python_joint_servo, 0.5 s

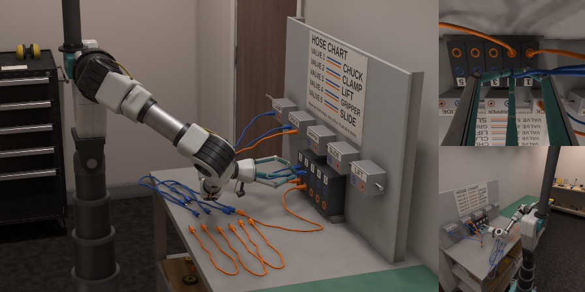R joints 60 39 -115 100 -36 -76 63, 659 -115 102, 98 0 -18, 9 87 49, 5, tips 0 -8 200, 8 4 200, -7 4 200. Torso joints 456. Base. Camera -233 -2191 1025, 28 90 -34, 96 -29 1
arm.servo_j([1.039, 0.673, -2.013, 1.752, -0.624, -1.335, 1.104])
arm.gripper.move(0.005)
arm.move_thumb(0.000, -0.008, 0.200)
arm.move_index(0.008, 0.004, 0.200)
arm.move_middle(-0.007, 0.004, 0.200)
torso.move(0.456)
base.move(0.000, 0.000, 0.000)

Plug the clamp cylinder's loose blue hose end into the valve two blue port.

arm.servo_j([1.057, 0.661, -1.996, 1.697, -0.599, -1.285, 1.121])
arm.gripper.move(0.000)
arm.move_thumb(0.000, -0.004, 0.199)
arm.move_index(0.001, 0.001, 0.198)
arm.move_middle(-0.001, 0.001, 0.198)
